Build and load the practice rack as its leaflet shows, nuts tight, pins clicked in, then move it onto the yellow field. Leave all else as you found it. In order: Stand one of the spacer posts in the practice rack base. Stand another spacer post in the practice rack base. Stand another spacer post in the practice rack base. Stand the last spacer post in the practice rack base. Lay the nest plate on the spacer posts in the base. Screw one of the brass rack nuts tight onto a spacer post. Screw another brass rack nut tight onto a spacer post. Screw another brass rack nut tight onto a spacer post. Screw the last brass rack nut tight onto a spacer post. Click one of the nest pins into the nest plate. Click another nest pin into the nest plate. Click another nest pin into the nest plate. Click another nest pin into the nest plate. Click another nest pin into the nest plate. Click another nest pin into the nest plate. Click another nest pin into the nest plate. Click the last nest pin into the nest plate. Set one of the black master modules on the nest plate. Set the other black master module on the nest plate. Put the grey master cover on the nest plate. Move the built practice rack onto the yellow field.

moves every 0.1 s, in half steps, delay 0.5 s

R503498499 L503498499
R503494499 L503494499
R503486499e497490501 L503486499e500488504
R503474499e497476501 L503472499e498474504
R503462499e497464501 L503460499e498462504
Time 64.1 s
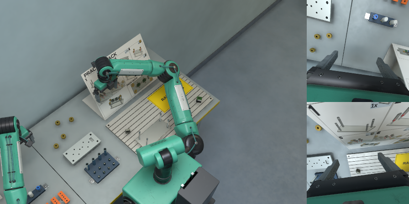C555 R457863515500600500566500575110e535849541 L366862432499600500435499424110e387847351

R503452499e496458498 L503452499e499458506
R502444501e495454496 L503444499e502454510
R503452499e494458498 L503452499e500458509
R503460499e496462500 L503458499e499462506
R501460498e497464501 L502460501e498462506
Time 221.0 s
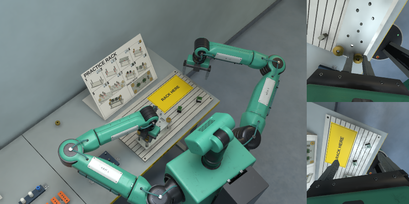C555 R572858543500600500597500475110e662821529 L509883460499600500580501441025e429828412

L503500497500608500500
L503500497499610499500
L501500496499610499500e500516503
L501500496500608497500
L501500496501610499500
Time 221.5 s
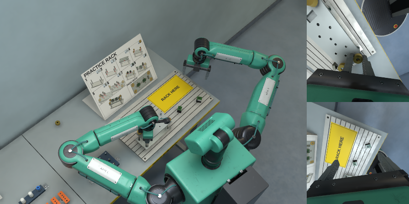C555 R572858543500600500597501475110e662821529 L509883460499600500490500400025e429832412

L501500496500610500500
L501500496500608500500e502514504
L501500496500610500500
L501500496500610500500
L500500494500600500500
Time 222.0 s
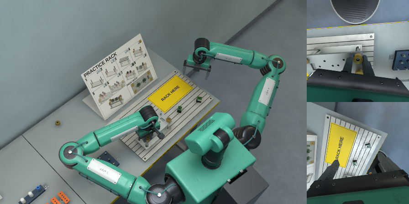C555 R572858543499600500597501475110e662821529 L509883460500600500410500457025e429837413

L500500494500562500500
L498500496499524499500
hold
hold
L498500496500490500514
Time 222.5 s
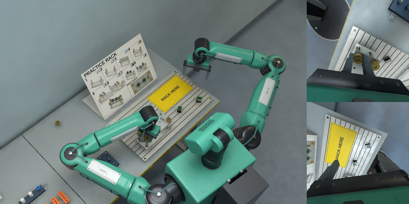C555 R572858543500600500597501475110e662821529 L509883460500600500417500555025e429841414

L498500496500476500509e501492499
L500500497500442500500
L500498497500410500500
L500498497500396500500
L500498497500392500500e498484496
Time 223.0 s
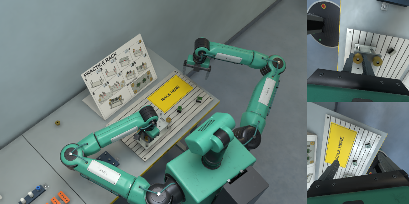C555 R572858543499600500597501475110e662821529 L509883460500600500428500570025e429843414

L500498497500392500500
L500498497500392500500
L501500499500392500500e500486497
L501498499500392500500
L500498497500392500500
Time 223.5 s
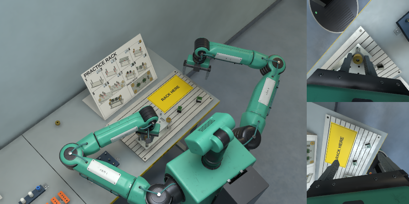C555 R572858543500600500597501475110e662821529 L509883460500600500400500506034e429841414

L500498497500392500500e501480496
L500498497500390500500
L500498497500390500500
L500500497500392500500
L500498497500392500500e503480497
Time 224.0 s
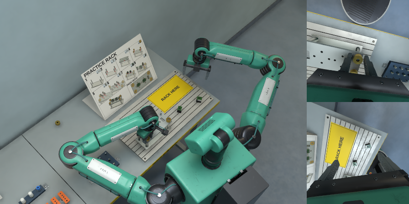C555 R572858543500600500597501475110e662821529 L509883460500600500443500418034e429836413

L500498497500392500500
L500498497501392501500
L500498497501392501500
L500498497500392500500e501482496
L500500497500390500500
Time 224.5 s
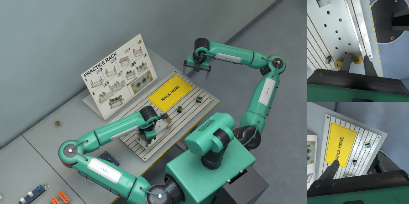C555 R572858543500600500597501475110e662821529 L509883460500600500541500409034e429831412

L499498499500392500500
L500498497500392500500e504478496
L500498497500392500500
L500498497500392500500
L501498499500392500500
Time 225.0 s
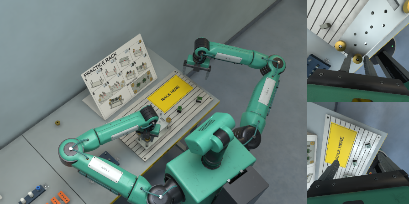C555 R572858543500600500597500475110e662821529 L509883460500600500599500488034e429826411

L500500497499392501500e507472498
L500498497500400500500
L500498497500436500500
L500498497500476500466
L500500497500502500500
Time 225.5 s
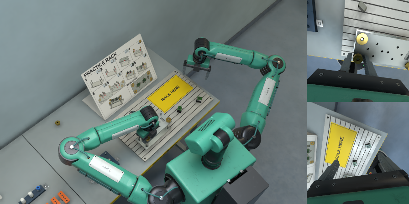C555 R572858543500600500597501475110e662821529 L509883460500600500562500579034e430820410

L500500497500520500500
L500500497500556500500
L500500497500590500500
L500500497500606500500
L500500497500610500500e494522503
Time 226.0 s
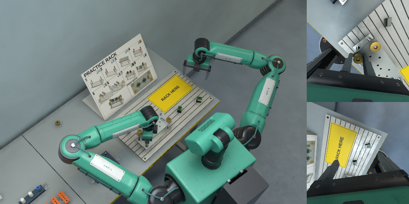C555 R572858543500600500597501475110e662821529 L509883460500600500507500600025e431815409

L500500497500610500500
L500500497501608499500
L500500497501608499500
L500500497500608500500e496522504
L500500497500608500500
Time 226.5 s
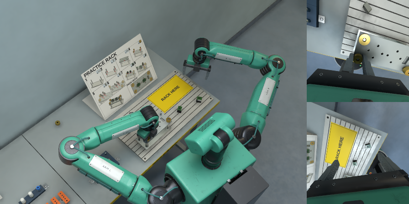C555 R572858543500600500597501475110e662821529 L509883460500600500570500571025e430820410

L501500499501608499500
L500500497500608500500e497522503
L500500497499610499500
L500500497499610499500e500516503
L500500497501608499500
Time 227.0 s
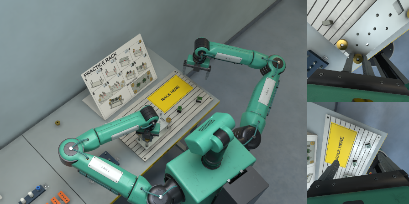C555 R572858543500600500597501475110e662821529 L509883460499600500597501477025e429826411

L500500497501608499500
L500500497500610500500
L500500497500608500500e500514503
L500500497500608500500
L500500497500608500500
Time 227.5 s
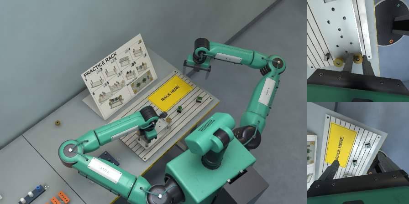C555 R572858543499600500597501475110e662821529 L509883460500600500531500405025e429831412

L500500497500606500500
L500500497500598500500
L500500497500588500500e500512503
L500500497499576499500
L500500497500568500500
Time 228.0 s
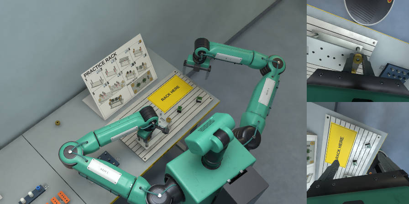C555 R572858543499600500597501475110e662822529 L509883460500600500434500425025e429835413

L500500497500560500500
L500500497500548500500
L500500497500528500500
hold
hold
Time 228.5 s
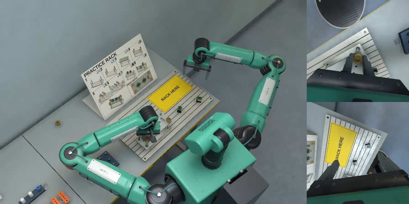C555 R572858543500600500597501475110e662821529 L509883460500600500400500497026e429839414

L500500497501524499500e498498496
L500500497501542499500
L500500497500532500500
hold
hold
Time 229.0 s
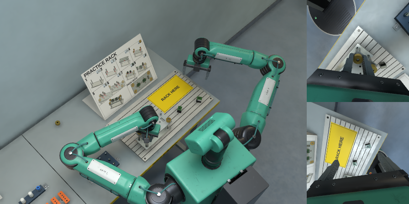C555 R572858543500600500597501475110e662821529 L509883460500600500403500526025e429841414

L500500497500502500514
L500500497500502500511
hold
hold
L500494497
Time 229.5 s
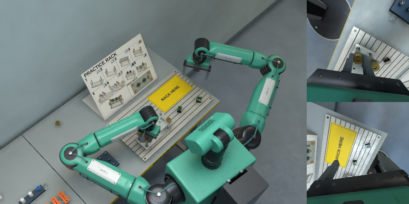C555 R572858543500600500597501475110e662821529 L509883460500600500411500545025e429841414

L499476499
L492458500501496499506
L459460509500482500500
L423472519500466500500
L402488524500458500500
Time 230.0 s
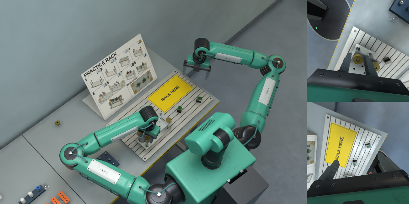C555 R572858543500600500597501475110e662821529 L509883460500600499411500546036e429841414

L395496526500456500500
L396500527500456500500
L398500526501456501500e485500451
L398500526500456503500
L398498526500456503500
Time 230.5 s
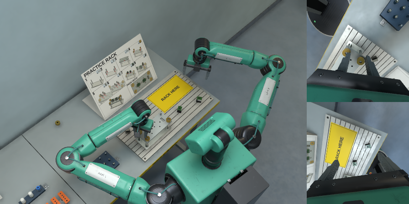C555 R572858543499600500597501475110e662821529 L497875463500600500404500530042e426838408

L396500527500456500500
L398500529501456501500
L398500529500456503500
L399498527500456503500
L399498527501456501500
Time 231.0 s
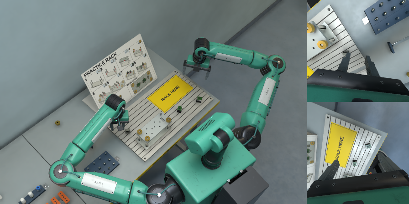C555 R572858543500600500597501475110e662821529 L469875471501600500401500488042e421839394

L398498529501456501500
L398498529501456501500
L399498530501456501500e507490525
L398498529500456503500
L399498530500456503500
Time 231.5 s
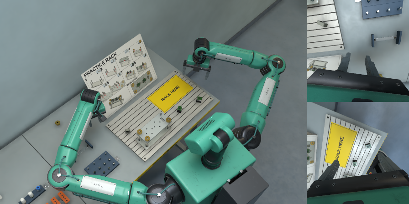C555 R572858543500600500597501475110e662821529 L441875479501600499414500449042e420840390

L399498530501456501500
L402504530501458501500
L415526525500464503500
L433552520500470503500
L462568512500482503500
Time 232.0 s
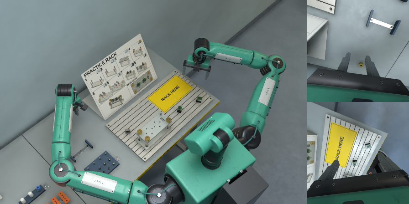C555 R572858543500600500597500475110e662821529 L413875487501600499443500418042e421838395

L487570505
L500562500
L501550499501500501500
L503528497
hold
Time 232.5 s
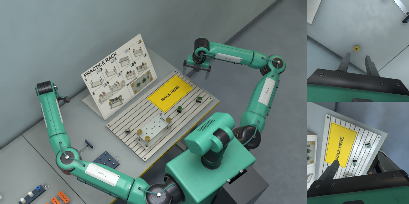C555 R572858543500600500597500475110e662821529 L389883494501600499474500404042e426839408

hold
hold
hold
hold
L503498500
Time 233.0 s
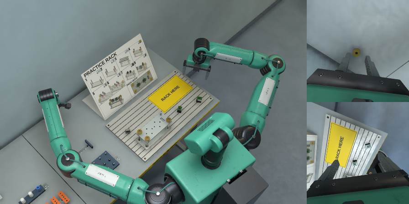C555 R572858543500600500597500475110e662821529 L389897494500600500475500403042e426846408

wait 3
Re494490503 L503514500
L504530501
L504538501
L503534500
L501518499
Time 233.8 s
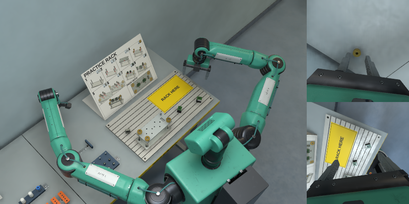C555 R572858543500600500597500475110e662821529 L389896494500600500474500403042e426846408

hold
hold
hold
L501498499501500501460
L501498499500500500460
